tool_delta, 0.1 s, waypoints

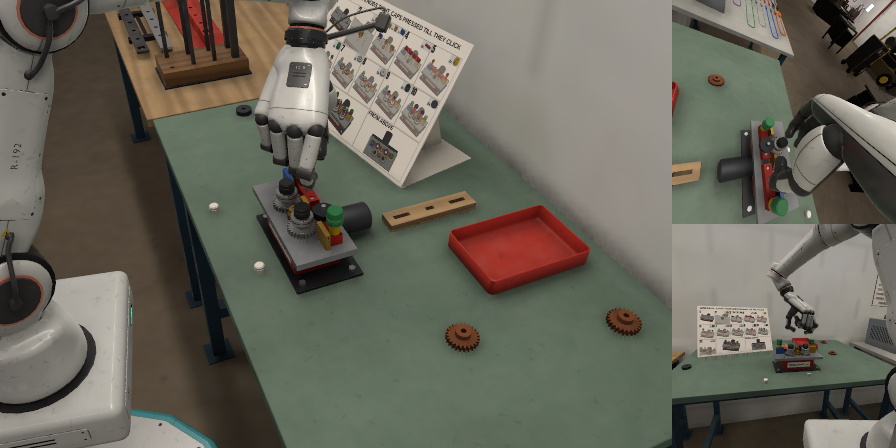R -33 591 854, 3 100 7, -19 8 -98, 23, tips 23 35 155, 24 98 156, 8 61 105, -14 57 93, -30 56 85. Base. Camera 755, 0 64 77, 100 0 0

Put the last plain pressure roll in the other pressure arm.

R485472492497498484499t500499500i500501500m500500500r500500500l501500500 B500500500
